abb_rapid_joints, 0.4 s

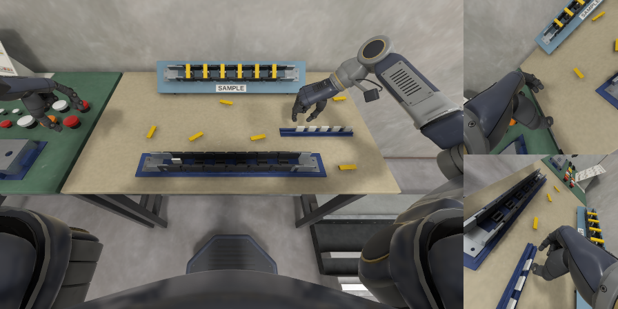R joints 51 82 -80 68 115 -85 -74, 521 -240 928, 0 1 -100, 0 100 1, 18, tips 15 24 124, 15 70 125, 7 44 74, -10 40 66, -21 39 59. L joints 90 81 -61 97 88 -83 -6, 433 436 1032, 0 0 -100, -98 17 0, 64, tips 15 -7 125, 24 -86 126, 6 -86 126, -10 -40 66, -21 -40 59. Torso joints 525. Base. Head 0 58. Camera 102 0 1372, 53 0 -85, 0 -100 0
T_ROB_R: MoveAbsJ [51.0,82.1,-80.1,67.7,114.7,-85.4,-74.0], vmax, fine, tool0;
T_ROB_R: g_MoveTo 18.2;
T_ROB_R: Set_thumb [15.0,23.7,124.3];
T_ROB_R: Set_index [14.9,70.2,125.4];
T_ROB_R: Set_middle [6.5,43.6,73.8];
T_ROB_R: Set_ring [-10.0,40.1,65.7];
T_ROB_R: Set_little [-21.4,38.6,59.3];
T_ROB_L: MoveAbsJ [89.9,81.1,-60.9,97.2,87.8,-82.9,-5.9], vmax, fine, tool0;
T_ROB_L: g_MoveTo 64.1;
T_ROB_L: Set_thumb [14.9,-7.3,124.5];
T_ROB_L: Set_index [23.8,-86.4,125.5];
T_ROB_L: Set_middle [6.2,-86.4,125.8];
T_ROB_L: Set_ring [-9.7,-40.3,65.9];
T_ROB_L: Set_little [-21.5,-39.5,59.4];
Set_torso [525.0];
Set_base [0.0,0.0,0.0];
Set_head [0.1,58.0];

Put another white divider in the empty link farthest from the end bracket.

T_ROB_R: MoveAbsJ [50.9,81.3,-80.8,65.9,114.1,-85.4,-76.1], vmax, fine, tool0;
T_ROB_R: g_MoveTo 17.8;
T_ROB_R: Set_thumb [15.2,23.5,124.3];
T_ROB_R: Set_index [14.8,69.9,125.3];
T_ROB_R: Set_middle [6.4,43.2,73.5];
T_ROB_R: Set_ring [-10.0,40.1,65.8];
T_ROB_R: Set_little [-21.1,38.7,59.4];
T_ROB_L: g_MoveTo 64.4;
T_ROB_L: Set_thumb [14.9,-7.5,124.5];
T_ROB_L: Set_index [23.8,-86.6,125.5];
T_ROB_L: Set_middle [6.1,-86.6,125.9];
T_ROB_L: Set_ring [-9.7,-40.3,66.0];
T_ROB_L: Set_little [-21.3,-39.5,59.4];
Set_head [-0.1,57.9];
